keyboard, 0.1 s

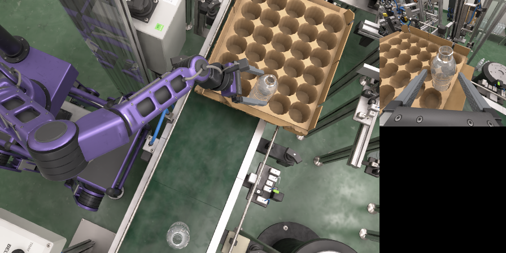R 202 909 305, 79 61 3, 4 0 -100, 80. Camera 1048, 0 98 21, 100 0 0

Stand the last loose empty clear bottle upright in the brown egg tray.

> a13 r10 s1
